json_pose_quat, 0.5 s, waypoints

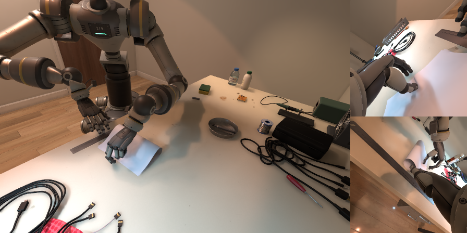R 518 -7 767, -7 -7 -100, 71 70 -10, 19, tips 46 87 62, 22 121 81, 3 116 97, -15 122 82, -34 103 71. L 700 116 756, 9 -9 -99, -70 70 -13, 28, tips 14 -19 105, 20 -59 105, 5 -60 105, -8 -34 55, -18 -33 50. Camera 1106 242 1202, -82 13 -56, 10 99 7
{"right": {"position": [0.518, -0.007, 0.767], "rotation": [0.019, -0.384, -0.922, 0.045], "gripper": 0.019, "thumb": [0.046, 0.087, 0.062], "index": [0.022, 0.121, 0.081], "middle": [0.003, 0.116, 0.097], "ring": [-0.015, 0.122, 0.082], "little": [-0.034, 0.103, 0.071]}, "left": {"position": [0.700, 0.116, 0.756], "rotation": [0.025, -0.383, 0.922, -0.058], "gripper": 0.028, "thumb": [0.014, -0.019, 0.105], "index": [0.020, -0.059, 0.105], "middle": [0.005, -0.060, 0.105], "ring": [-0.008, -0.034, 0.055], "little": [-0.018, -0.033, 0.050]}}

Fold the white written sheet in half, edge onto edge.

{"right": {"position": [0.552, 0.005, 0.799], "rotation": [0.021, -0.383, -0.922, 0.048], "gripper": 0.024, "index": [0.022, 0.120, 0.081], "middle": [0.003, 0.128, 0.087], "little": [-0.034, 0.104, 0.071]}, "left": {"position": [0.699, 0.117, 0.752], "rotation": [0.024, -0.382, 0.922, -0.055], "gripper": 0.032, "thumb": [0.012, -0.015, 0.105]}}
